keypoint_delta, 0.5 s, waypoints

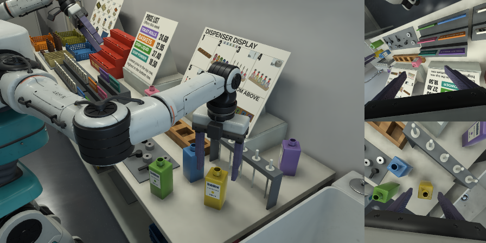R 90 504 600, 0 100 0, 89 0 -46, 85. L -356 355 1237, 59 77 -22, -32 48 81, 128. Base. Camera 1445, 0 51 86, 100 0 0

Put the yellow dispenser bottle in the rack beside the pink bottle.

R501528500493500502505500496 L500500500 B500500500
